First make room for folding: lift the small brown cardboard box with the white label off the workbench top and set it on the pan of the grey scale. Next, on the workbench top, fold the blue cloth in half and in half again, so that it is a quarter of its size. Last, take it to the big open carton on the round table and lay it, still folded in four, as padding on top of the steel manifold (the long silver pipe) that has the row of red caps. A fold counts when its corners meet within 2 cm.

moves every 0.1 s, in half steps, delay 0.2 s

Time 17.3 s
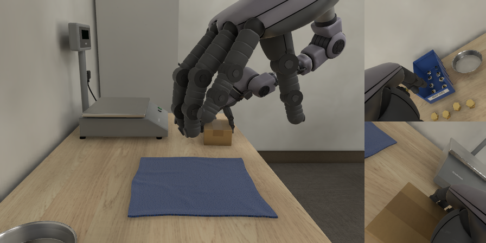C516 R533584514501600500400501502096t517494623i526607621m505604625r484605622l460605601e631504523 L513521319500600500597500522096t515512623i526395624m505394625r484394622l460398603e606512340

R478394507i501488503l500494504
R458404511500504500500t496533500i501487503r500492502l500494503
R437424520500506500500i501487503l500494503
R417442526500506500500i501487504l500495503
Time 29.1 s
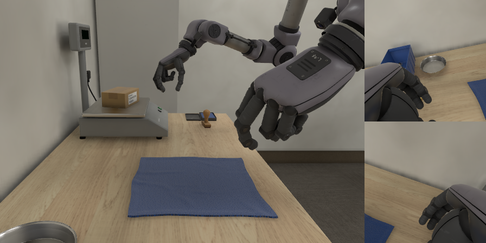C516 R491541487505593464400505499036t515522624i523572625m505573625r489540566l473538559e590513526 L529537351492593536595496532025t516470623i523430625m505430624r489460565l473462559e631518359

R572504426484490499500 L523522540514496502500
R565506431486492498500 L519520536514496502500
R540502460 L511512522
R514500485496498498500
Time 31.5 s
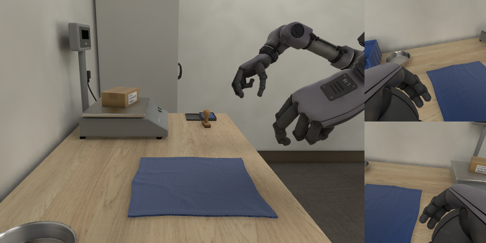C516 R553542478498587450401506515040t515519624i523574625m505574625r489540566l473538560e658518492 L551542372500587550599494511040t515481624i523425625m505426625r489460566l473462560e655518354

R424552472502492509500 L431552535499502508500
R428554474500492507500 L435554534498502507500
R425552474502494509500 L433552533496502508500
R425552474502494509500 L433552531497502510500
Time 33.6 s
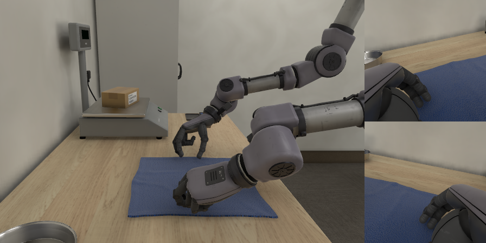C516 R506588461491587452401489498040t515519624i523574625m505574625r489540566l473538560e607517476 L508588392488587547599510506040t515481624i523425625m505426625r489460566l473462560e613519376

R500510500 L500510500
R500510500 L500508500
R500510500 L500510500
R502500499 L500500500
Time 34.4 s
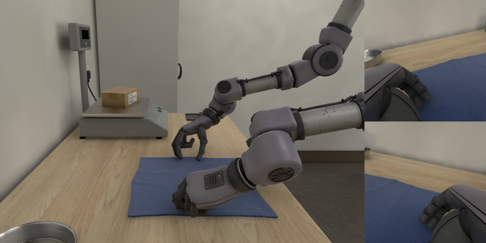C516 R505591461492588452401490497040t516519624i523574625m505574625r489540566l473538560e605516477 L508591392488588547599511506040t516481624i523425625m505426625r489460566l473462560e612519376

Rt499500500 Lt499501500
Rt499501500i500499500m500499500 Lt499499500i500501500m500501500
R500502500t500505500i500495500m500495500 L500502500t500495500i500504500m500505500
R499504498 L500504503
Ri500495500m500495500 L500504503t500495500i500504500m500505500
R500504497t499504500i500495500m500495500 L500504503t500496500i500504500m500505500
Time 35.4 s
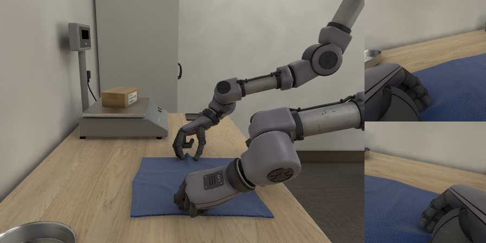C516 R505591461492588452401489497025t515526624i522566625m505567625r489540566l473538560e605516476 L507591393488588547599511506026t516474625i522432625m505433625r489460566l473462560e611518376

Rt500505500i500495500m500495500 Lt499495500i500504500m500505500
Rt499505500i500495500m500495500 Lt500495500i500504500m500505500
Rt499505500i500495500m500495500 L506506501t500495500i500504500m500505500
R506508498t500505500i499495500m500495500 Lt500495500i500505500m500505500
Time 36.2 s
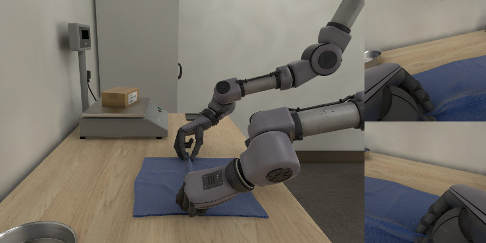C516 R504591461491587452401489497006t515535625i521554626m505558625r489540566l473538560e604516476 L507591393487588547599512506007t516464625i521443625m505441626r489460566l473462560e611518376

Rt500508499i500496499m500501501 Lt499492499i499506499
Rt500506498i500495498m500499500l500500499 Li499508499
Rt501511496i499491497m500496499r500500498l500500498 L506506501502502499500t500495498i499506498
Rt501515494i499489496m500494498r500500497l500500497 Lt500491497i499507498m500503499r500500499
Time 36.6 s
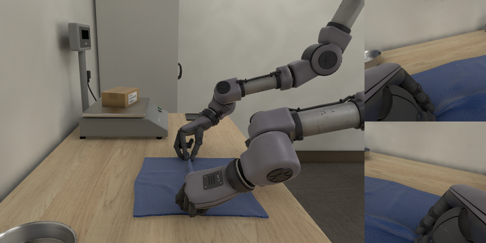C516 R504591461492587452401489497004t515537626i521554627m505559625r489540566l473538560e604516476 L507591393487588547599512506003t515460626i521444626m505440625r489460566l473462560e611518376

Rr500500497 Lt501486495i499509497m500505498r500500497l500500498
Rr500500497l500500498 L507508502t501483494i499510496m500507498
Rr500500497l500500498 Lr500500497l500500497
Rr500500497l500500498 Lr500500497
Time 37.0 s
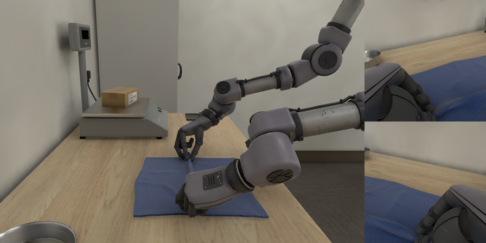C516 R504591461492587452401489497003t515537625i521553626m505557624r489540563l473538557e604516476 L507591393487587547599512505002t515461625i521446627m505441625r489460564l473462559e611518376

Rr500500497l500500498 Lr500500497l500500498
Rr500501497l500501498 Lr500500497l500500498
R507502500500500500500r500501497l500501498 L507502502r500499497l500500498
R507476500501500504500l500501498 L507474502500500503500l500500498
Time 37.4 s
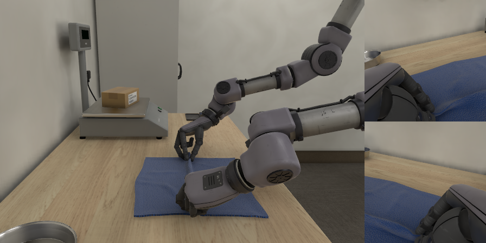C516 R504591461492587452401489497003t515537625i521553626m505557624r489540559l473538554e604516476 L507591393487587547599512505001t515460625i521445626m505442625r489460561l473462556e611518376

R507448500502500509500r500501498l500501498 L507442502502500509500m500505498r500499498l500499498
R502426499501500512500 L501420502502500513500r500499498l500499498
R497424500500500513500r500502499l500501499 L496418501501500514500l500499498
R493422500498502514500l500501499 L486418505499502516500r500499499l500499498
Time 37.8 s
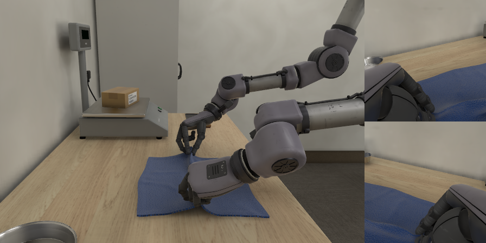C516 R505584461488587453401485497002t515537625i521553626m505556624r488541556l472539552e609517475 L508583393484587547599516505001t515460625i521445626m505442625r488459558l473461553e615519376

R490426503499502516500 L479422508500504517500r500499499
R481430504500504517500 L464430509502506519500r500499499l500499499
R472432506500506520500 L452434509500506520500
R464438509498508521500 L443442511500508520500
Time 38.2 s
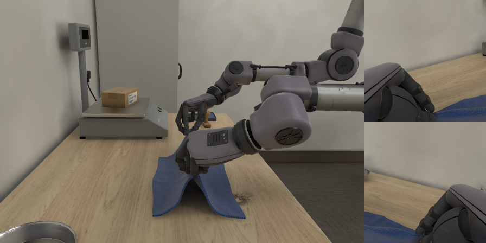C516 R503568461479586453403475498002t515537625i521553626m505556624r488543556l472540551e616519474 L505567394475584548596527503001t515460625i521445626m505442625r488458556l472460551e620520378

R458440514498508524500 L440446513501508522500
R454444515498508524500 L437450513500508523500
R455448514500508523500 L440454513498508521500
R472468509498506514500 L460468507500506513500
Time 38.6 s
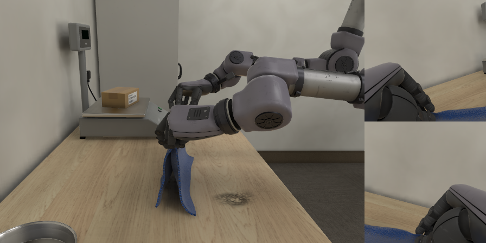C516 R496555463463581454408461504002t515538625i521553626m505556624r488543556l472540551e615519474 L493555397465580549591541499001t515460625i521445626m505442625r488457556l472460551e613519378

R490488503
hold
L501502502
hold
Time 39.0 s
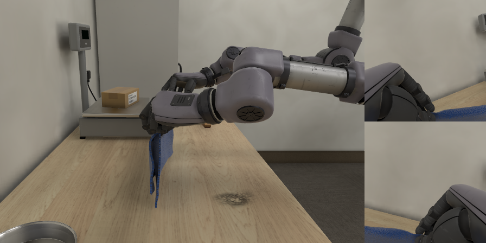C516 R490550465455577455412453507002t515538625i521553626m505556624r488543556l472540551e613519474 L486550398461577550588547495001t515460625i521445627m505442625r488457556l472460551e606517377

R500500500
hold
hold
hold
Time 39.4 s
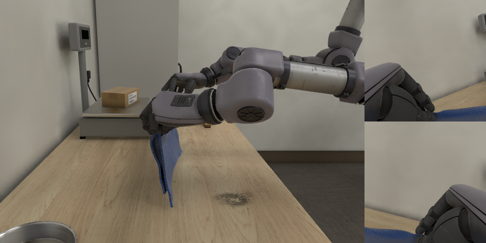C516 R490550465455577455412453507002t515538625i521553626m505556624r488543556l472540551e613519474 L486550398461577550588547495001t515460625i521445627m505442625r488457556l472460551e606517377

hold
hold
hold
hold
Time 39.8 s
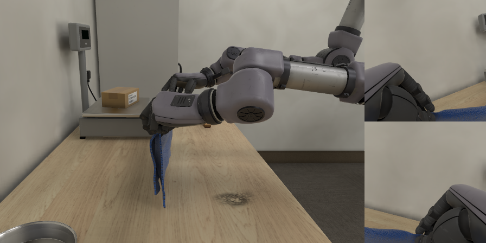C516 R490550465455577455412453507002t515538625i521553626m505556624r488543556l472540551e613519474 L486550398461577550588547495001t515460625i521445627m505442625r488457556l472460551e606517377

hold
hold
hold
hold
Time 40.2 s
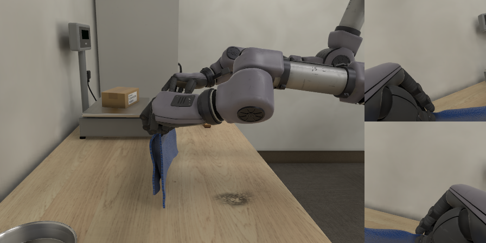C516 R490550465455577455412453507002t515538625i521553626m505556624r488543556l472540551e613519474 L486550398461577550588547495001t515460625i521445627m505442625r488457556l472460551e606517377

hold
hold
hold
hold
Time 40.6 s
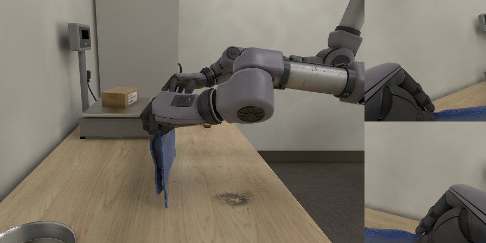C516 R490550465455577455412453507002t515538625i521553626m505556624r488543556l472540551e613519474 L486550398461577550588547495001t515460625i521445627m505442625r488457556l472460551e606517377

hold
hold
hold
hold
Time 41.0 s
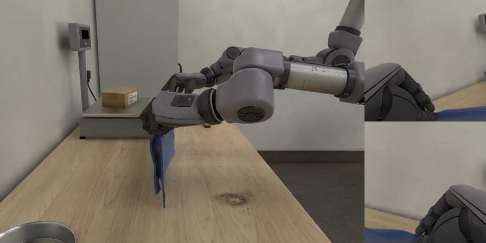C516 R490550465455577455412453507002t515538625i521553626m505556624r488543556l472540551e613519474 L486550398461577550588547495001t515460625i521445627m505442625r488457556l472460551e606517377

hold
hold
hold
hold
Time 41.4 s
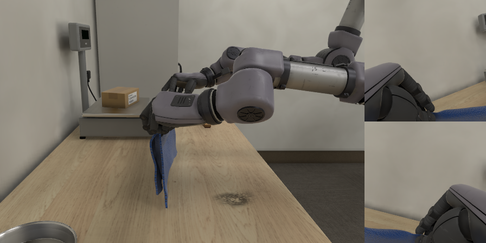C516 R490550465455577455412453507002t515538625i521553626m505556624r488543556l472540551e613519474 L486550398461577550588547495001t515460625i521445627m505442625r488457556l472460551e606517377

hold
hold
hold
hold
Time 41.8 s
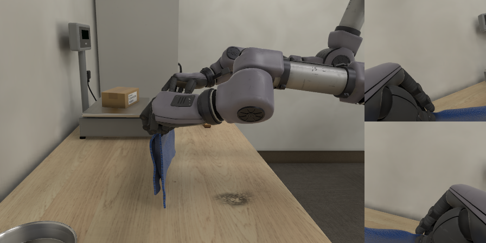C516 R490550465455577455412453507002t515538625i521553626m505556624r488543556l472540551e613519474 L486550398461577550588547495001t515460625i521445627m505442625r488457556l472460551e606517377

hold
R524518499501500504500 L525518496499500506500
R552534499502500509500 L551534494499500508500
R575540496 L575540493500500507500
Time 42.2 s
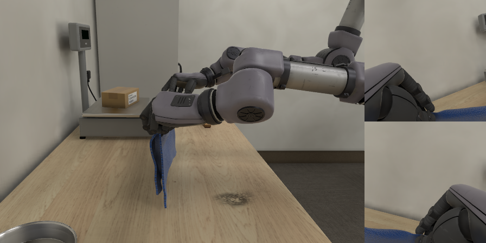C516 R490550465455577455412453507002t515538625i521553626m505556624r488543556l472540551e613519474 L486550398461577550588548495001t515460625i521445627m505442625r488457556l472460551e606517377

R575528496501500504500 L575528496
R569518495 L570520497
R574520495 L573520497
R576522495 L576522495
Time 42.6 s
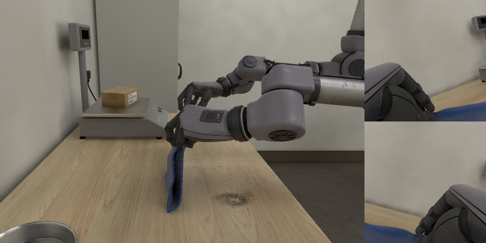C516 R504556464452576456414449507002t515538625i521553626m505556624r488543556l472540551e626521474 L500556397457575550586551495001t515460625i521445627m505442625r488457556l472460551e619520376

R574524495 L574522495
R569528495 L569528495
R569534495 L568536497
R563540497 L563542497501500502500
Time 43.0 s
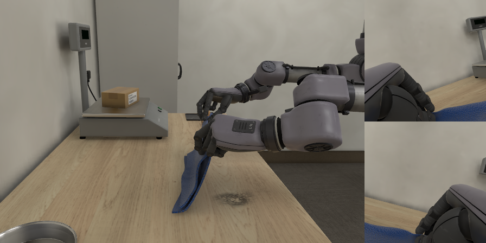C516 R519561463452576456414449507002t515538625i521553626m505556624r488543556l472540551e640522473 L515561396457575550586552495001t515460625i521445627m505442625r488457556l472460551e633521375

R558546497 L558544497
R556552498500500503500 L558552497
R556556498 L555556496500500503500
R553556497500500503500 L553556497
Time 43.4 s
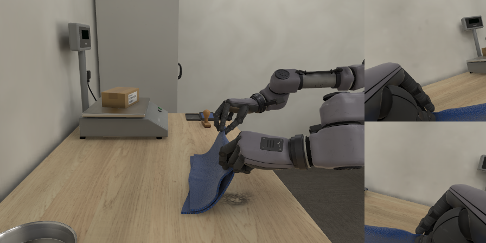C516 R532569462452576456414449507002t515538625i521553626m505556624r488543556l472540551e651520474 L528569395457575550585552496001t515460625i521445627m505442625r488457556l472460551e644521373

R552556496500500503500 L552556496500500503500
R555554496501498504500 L555552496501500504500
R558550497499498506500 L558550497502502506500
R549534498 L549534495501502504500
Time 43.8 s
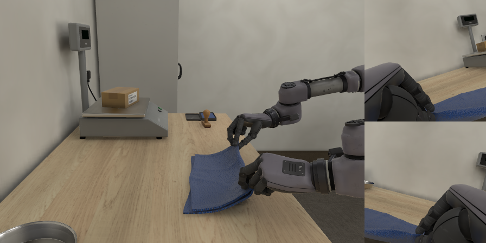C516 R543581461449574456416447507002t515538625i521553626m505556624r488543556l472540551e658519479 L539581395455574550584554496001t515460625i521445627m505442625r488457556l472460551e651520368

R534518499 L535518496
R527510499 L526510498
R522508499500500500500 L520508500
R512504499 L513506500
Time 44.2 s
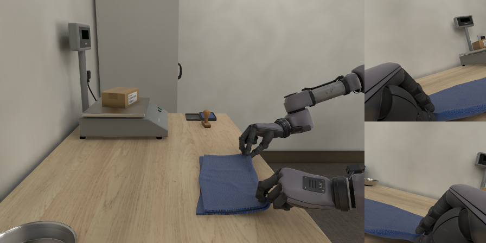C516 R552587461448573456417445507002t515538625i521553626m505556624r488543556l472540551e662518486 L548587394453573550583556496001t515460625i521445627m505442625r488457556l472460551e655519362

hold
L500500500
hold
Rt501514496
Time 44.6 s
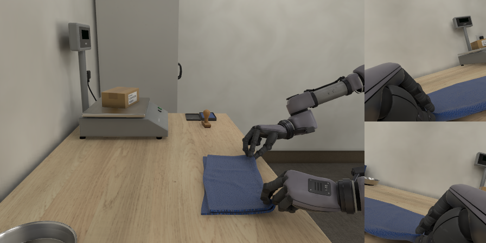C516 R554588461448573456417445507002t515538625i521553626m505556624r488543556l472540551e663517487 L550588394454573551583556495001t515460625i521445627m505442625r488457556l472460551e656519361

Rt501507497i500496498m500501499r500499502l500499502 Lt500492497i500505498m500500499r500501502l500501502
Rt500494500i501508500m500509501r500497506l500499504 Lt500507499i501493499m500493500r500501505l500501504
Rt500485500i501515500m500514501r500498506l501497506 Lt500517499i501485500m500488500r500504507l501503506
Rt500484500i502517499m500512501r500499506l501498506 Lt500519500i502484499m500488501r500502507l501502506
Rr500500505l500499505 Li501489500r500501506l500501505
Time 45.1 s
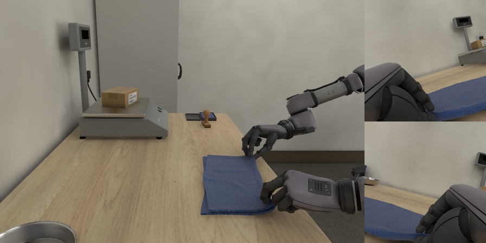C516 R554588461448573456417445507008t515536624i521557626m505562625r488541559l473539554e663517487 L550588394454573551583556495007t515462624i521442626m505438625r488458559l473461554e656519361

Rt500496500 Lt500505500i500497499m500497500
Ri500501500
hold
hold
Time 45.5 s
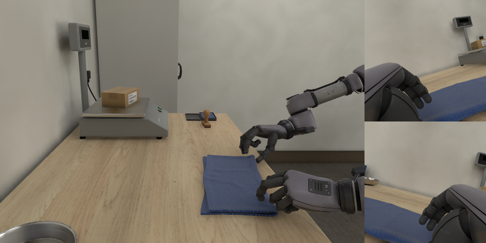C516 R554588461448573456417445507034t515522625i523572625m505571625r489541565l473538559e663517487 L550588394454573551583556495034t515478624i523429625m505428625r489460566l473462559e656519361

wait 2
R516470515500500497500t500497500i500503500m500503500 L514470482500498497500t500503500i500496500m500497500
R527442529500500493500 L525440463501498492500
R525438529498502487500i500503500m500503500 L523436465500498487500
R503448518496502485500 L505448476501496484500
R490452513498504484500 L491454484502494483500
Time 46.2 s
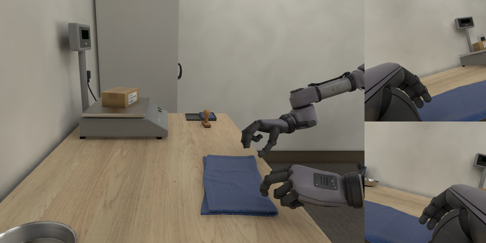C516 R557582464450574456415447506038t515520625i523573626m505573625r489541566l473538560e669515487 L553582390455574551584554496038t515480624i523426625m505426625r489460566l473462560e662517360

R490454513498504481500 L495454486502494479500
R490446513498504474500 L492446483501494474500
R482436513496504468500 L487436480501492469500
R476432515496504465500 L483432478501490464500
